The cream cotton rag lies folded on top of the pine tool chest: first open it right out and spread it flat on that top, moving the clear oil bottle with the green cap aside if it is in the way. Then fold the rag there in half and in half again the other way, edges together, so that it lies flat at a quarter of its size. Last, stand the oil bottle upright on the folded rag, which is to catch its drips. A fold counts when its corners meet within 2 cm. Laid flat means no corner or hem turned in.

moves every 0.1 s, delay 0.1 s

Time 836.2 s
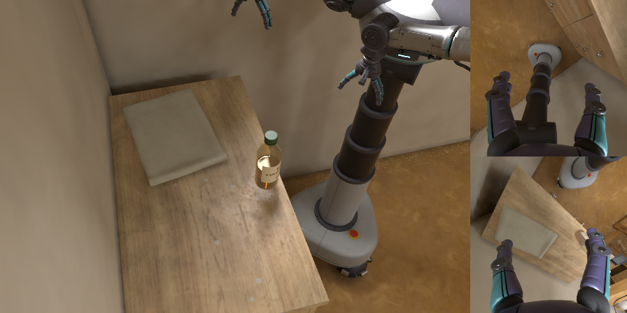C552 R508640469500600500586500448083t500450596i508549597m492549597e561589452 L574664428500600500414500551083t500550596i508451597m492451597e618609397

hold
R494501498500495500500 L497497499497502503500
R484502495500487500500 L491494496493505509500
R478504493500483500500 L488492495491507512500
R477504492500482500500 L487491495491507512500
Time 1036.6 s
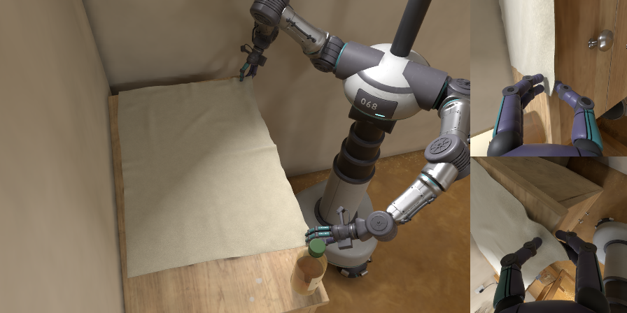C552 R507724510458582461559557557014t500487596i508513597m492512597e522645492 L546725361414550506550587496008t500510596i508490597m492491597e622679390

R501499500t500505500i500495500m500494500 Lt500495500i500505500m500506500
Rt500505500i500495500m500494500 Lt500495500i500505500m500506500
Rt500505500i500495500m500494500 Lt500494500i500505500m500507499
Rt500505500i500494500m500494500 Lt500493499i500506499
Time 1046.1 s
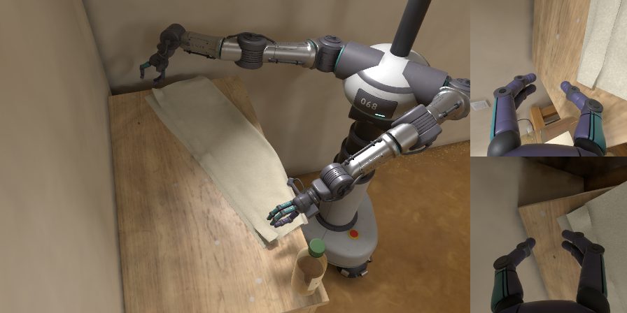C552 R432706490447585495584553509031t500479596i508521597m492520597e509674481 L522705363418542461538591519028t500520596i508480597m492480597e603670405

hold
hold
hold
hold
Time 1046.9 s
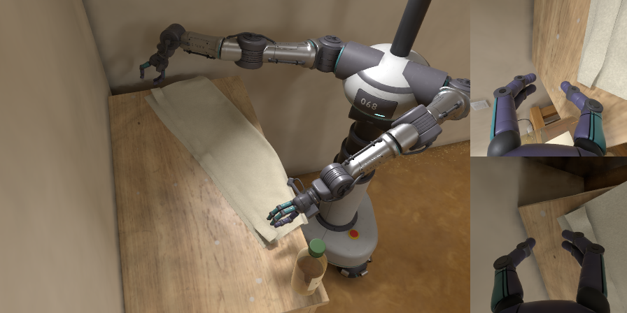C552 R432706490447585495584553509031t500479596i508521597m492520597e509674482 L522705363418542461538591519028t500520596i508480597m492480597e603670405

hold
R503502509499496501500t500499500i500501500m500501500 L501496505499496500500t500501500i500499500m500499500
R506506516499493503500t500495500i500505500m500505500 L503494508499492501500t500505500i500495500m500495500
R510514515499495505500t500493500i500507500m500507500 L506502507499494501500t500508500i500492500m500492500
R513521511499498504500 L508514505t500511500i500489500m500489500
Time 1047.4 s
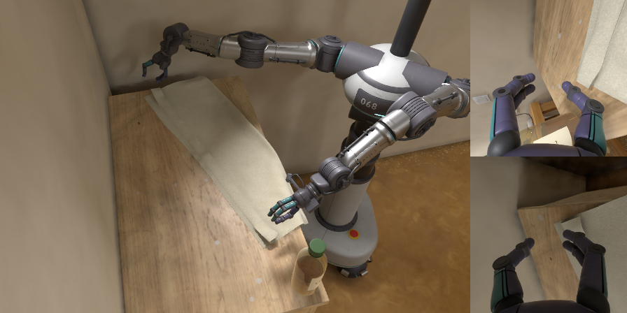C552 R434708494445583490582556513036t500476596i508523597m492523597e510673480 L523704365421541455536591520033t500523596i508478597m492478597e600665410

R511522505500500502500 L506519503t500509500i500491500m500491500
R505520502 L502519502m500494500
R500514500 L500516500
R497507498 L497511498
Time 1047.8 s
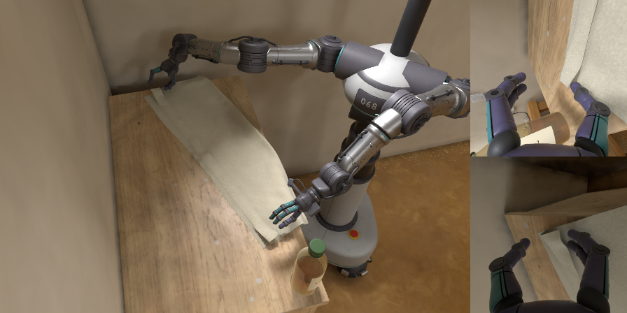C552 R437717496442581490580558514044t500472596i508527597m492527597e511673475 L525712366421541454536591521053t500533596i508468597m492468597e598666413

R492503495 L491505494
R487500492 L487501490499500501500
R487494493499500502500 L490496491498500504500
R491489494499500504500 L495492494496500507500
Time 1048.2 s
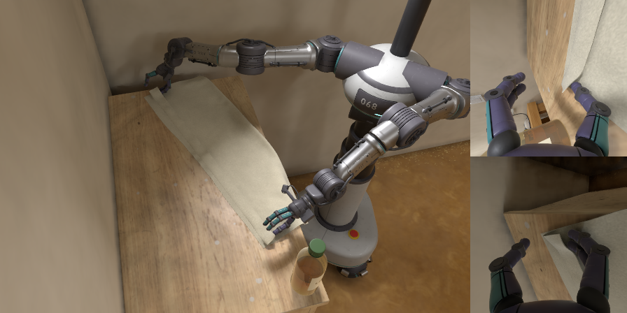C552 R433718493442581490580559514044t500472596i508527596m492527597e510677478 L521714363421540454534592520054t500533596i508468597m492468597e598674411

R493486495499500507500 L496490497494500509500e500505498
R493486495499500509500 L495490497494500511500
R491490493498500509500 L496492496493500512500
R490494493498500509500 L496495496493500512500
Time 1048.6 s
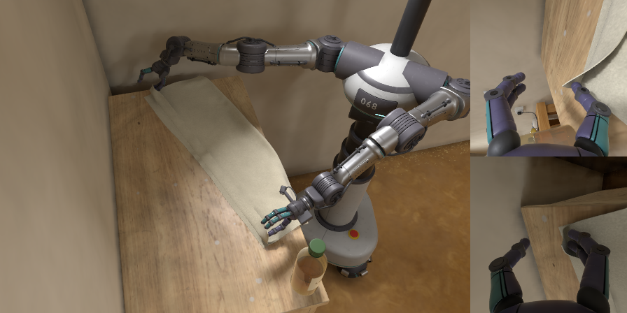C552 R429712491434574489573567512044t500472596i508528596m492527597e510675478 L518710361416523451520597512054t500533596i508468597m492468597e598678410

R490498494498500509500 L496498497494500511500e502520496
R492501494499500508500e500503499 L498501497494500509500e503522496
R496501496500500505500 L500501498496500506500
R499500499 L500500500499500502500
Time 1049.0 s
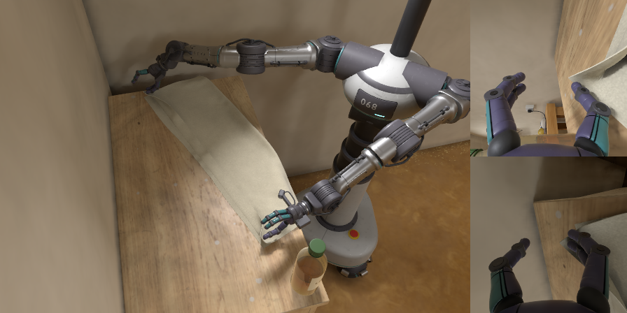C552 R425712488425565487564576511045t500472596i508528596m492527597e510676477 L517709359414506450506600503054t500533596i508468597m492468597e598686409

hold
hold
hold
R510504493500494499500
R519508485500489498500
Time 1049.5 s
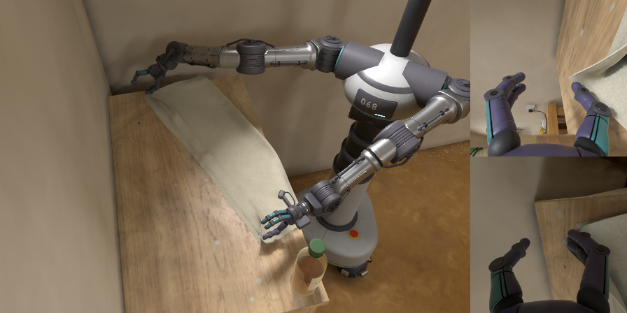C552 R425712488425564487564576511045t500472596i508528596m492527597e510676477 L517709359414505450505600503054t500533596i508468597m492468597e598687409

R520507480500487498500
R517505478500487498500
R517503474501487498500
R519501470501487498500
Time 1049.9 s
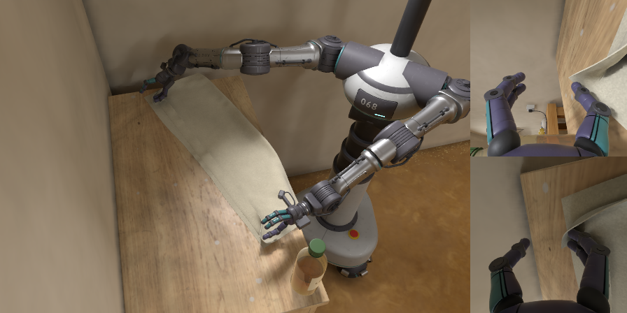C552 R433715480430567474563575523045t500472596i508528596m492527597e513672471 L517709359414505450505600503054t500533596i508468597m492468597e598687409

R521500468501487498500
R522499466501487498500
R523499464501487498500
R524500464501488498500
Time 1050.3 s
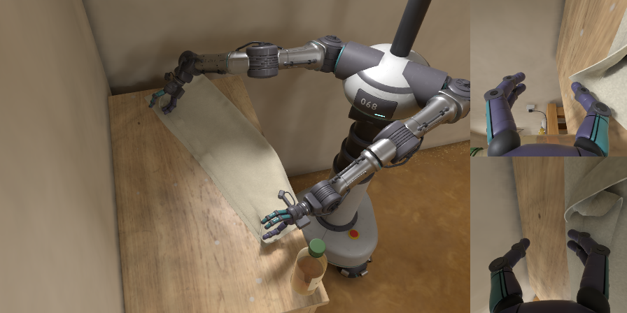C552 R442715465439569462559572536044t500472596i508527596m492527597e518668463 L517709359414505450505600503054t500533596i508468597m492468597e598687409

R524500465501488498500
R524499465501488498500
R524499465501492499500
R523500466
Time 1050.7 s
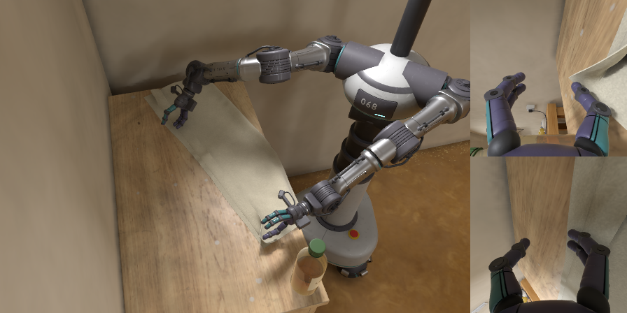C552 R453715449449571452553570548044t500472596i508527596m492527597e525665454 L517709359414505450505600503054t500533596i508468597m492468597e598687409

R523500466
R523499465
R523499465
R523499466
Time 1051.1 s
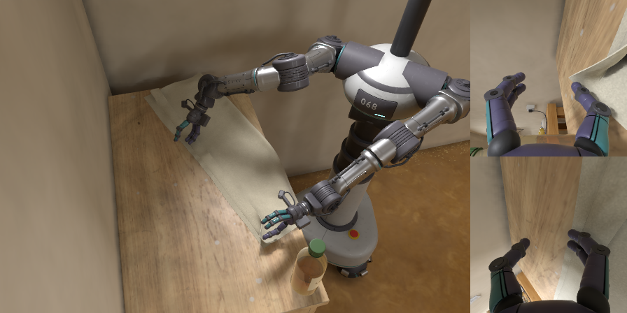C552 R463715433450572451552570550044t500472596i508527596m492527597e535664445 L517709359414505450505600503054t500533596i508468597m492468597e598687409

R523499466
R523500466
R523500466e520497493
R523500466e516492497
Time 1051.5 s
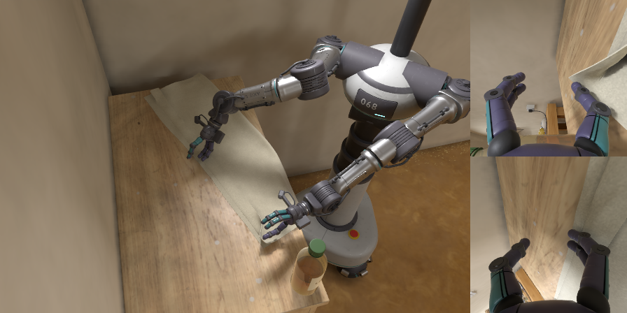C552 R473715418450572451552570550044t500472596i508527596m492527597e546664439 L517709359414505450505600503054t500533596i508468597m492468597e598687409

R523499466e513491499
R523499465e511492500
R523499465e509495500
R522499467e508499498
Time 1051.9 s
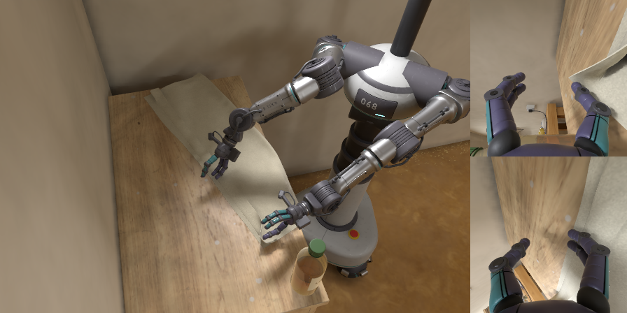C552 R483715402450572451552570550044t500472596i508527596m492527597e553661438 L517709359414505450505600503054t500533596i508468597m492468597e598687409

R518499472e507502497
R514500479e505504497
R508500489e503502499
hold
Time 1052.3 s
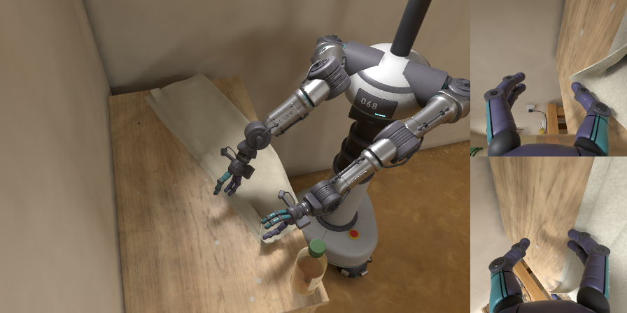C552 R491715390450572451552570550044t500472596i508527596m492527597e556661437 L517709359414505450505600503054t500533596i508468597m492468597e598687409

hold
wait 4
R499499501
hold
hold
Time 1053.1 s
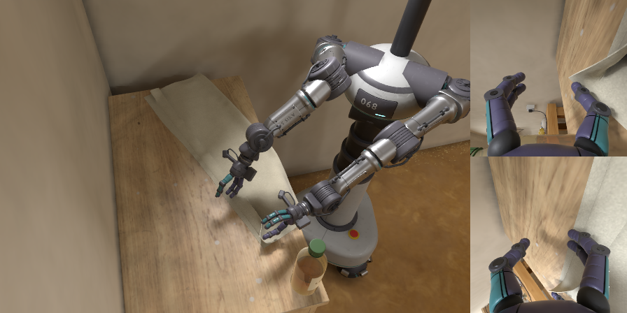C552 R492715389450572451552570550044t500472596i508527596m492527597e556661437 L517709359414505450505600503054t500533596i508468597m492468597e598687409

hold
R494489518500501500500e493480512
R488479536500502500500e484461525
R485481542500503500500e481463529
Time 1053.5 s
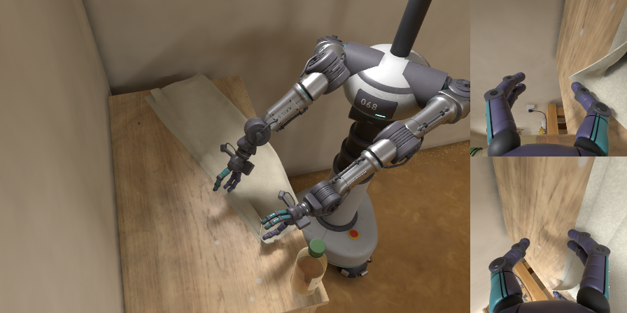C552 R490712395449572452552570549045t500472596i508528596m492527597e555658439 L517709359414505450505600503054t500533596i508468597m492468597e598687409

R482489543500505500500e481474526
R478495544501506500500e483484522
R476499545501507500500e483490519
R476500545500508500500
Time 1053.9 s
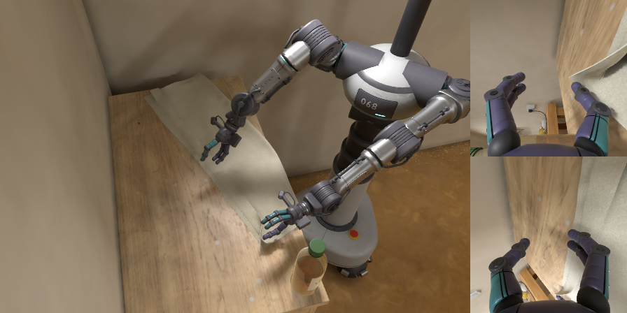C552 R480707416445572457557570544045t500472596i508528596m492527597e544644453 L517709359414505450505600503054t500533596i508468597m492468597e598687409

R475500545500508500500
R475500545500508500500
R475500545500508500500
R475500545500508500500
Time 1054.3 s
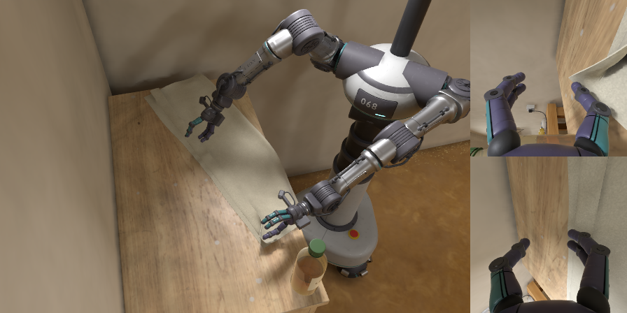C552 R470707434441572463561570538045t500472596i508528596m492527597e539643458 L517709359414505450505600503054t500533596i508468597m492468597e598687409

R475499544500508500500
R475499544501508500500
R476500545501508500500
R476500545500509500500
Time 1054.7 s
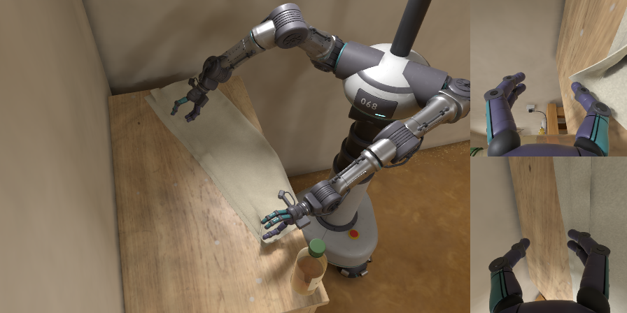C552 R459707454437572471565569530045t500472596i508528596m492527597e531643466 L517709359414505450505600503054t500533596i508468597m492468597e598687409

R475500544500508500500
R475500544500508500500
R476500544500508500500
R478502543500507501500
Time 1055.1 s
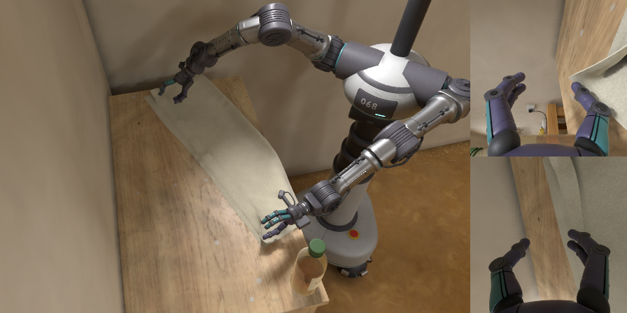C552 R448708474434572479569569522045t500472596i508528596m492527597e524647473 L517709359414505450505600503054t500533596i508468597m492468597e598687409

R481504543500505501500
R485507542500503500500
R488511538e487515526
R493516522e490513520
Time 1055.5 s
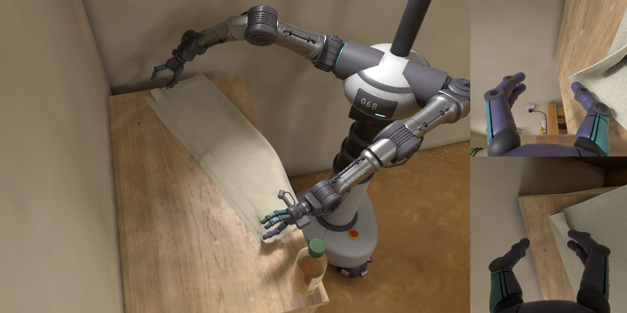C552 R440710493433572483570569517045t500472596i508528596m492527597e516654482 L517709359414505450505600503054t500533596i508468597m492468597e598687409

R497519506
R497514498
R495508496
R490503492
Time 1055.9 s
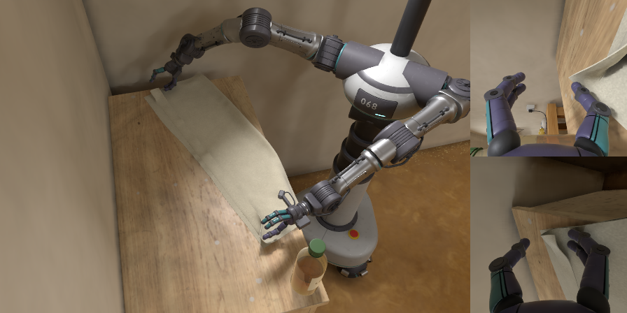C552 R438717496433572483570569517045t500472596i508528596m492527597e513659488 L517709359414505450505600503054t500533596i508468597m492468597e598687409

R488501487500499500500
R498500480500496500500
R510499475500493500500
R515499474500492500500
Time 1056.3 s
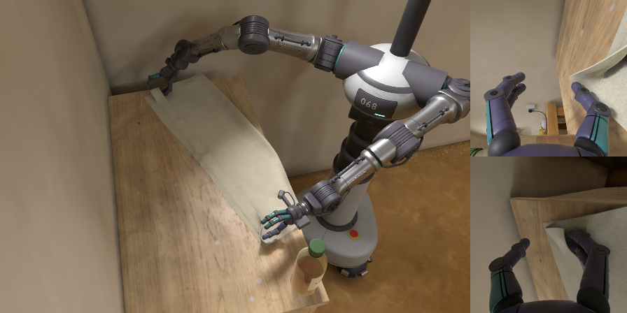C552 R435718489434572480569569520045t500472596i508528596m492527597e512663485 L517709359414505450505600503054t500533596i508468597m492468597e598687409

R514499475500493500500
R506496480500495500500
R499493484500497500500
R495493487500498500500
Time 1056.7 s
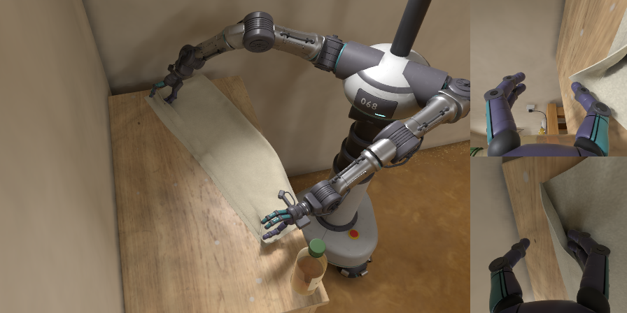C552 R439717479436572475567569527045t500472596i508528596m492527597e514658481 L517709359414505450505600503054t500533596i508468597m492468597e598687409

R493495489500498500500
R492498491
R493501495
R503502502
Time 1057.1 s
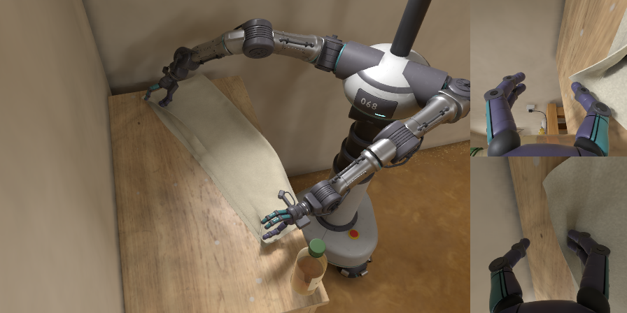C552 R436715474436572473566569528045t500472596i508528596m492527597e514661478 L517709359414505450505600503054t500533596i508468597m492468597e598687409

R513502508
R517504508e505483513
R518506502500498500500e505485513
R519504486500494500500
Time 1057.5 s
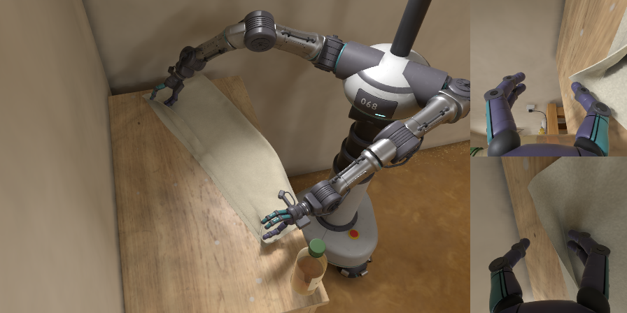C552 R441717477436572473566569528045t500472596i508528596m492527597e515657481 L517709359414505450505600503054t500533596i508468597m492468597e598687409

R521501471500491500500
R523500463500489500500
R522499463500488500500
R512496472500492500500
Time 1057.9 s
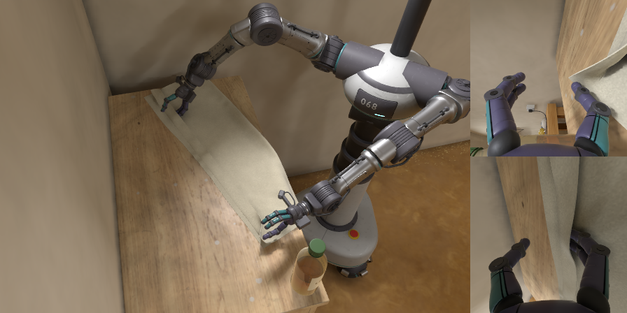C552 R451718464441572464562569537045t500472596i508528596m492527597e518652480 L517709359414505450505600503054t500533596i508468597m492468597e598687409

R501494482500496500500
R495493486500497500500
R492494488
R491498491
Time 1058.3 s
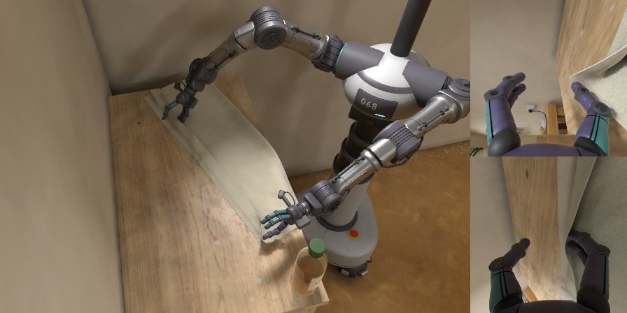C552 R451715455443572460559569542045t500472596i508528596m492527597e520651475 L517709359414505450505600503054t500533596i508468597m492468597e598687409

R492501494
hold
R499500500
hold
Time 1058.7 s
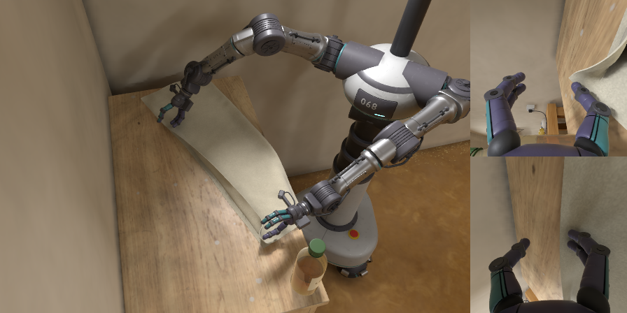C552 R448716453443572460559569542045t500472596i508528596m492527597e519654472 L517709359414505450505600503054t500533596i508468597m492468597e598687409

hold
hold
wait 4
Re498498507
Re496498512
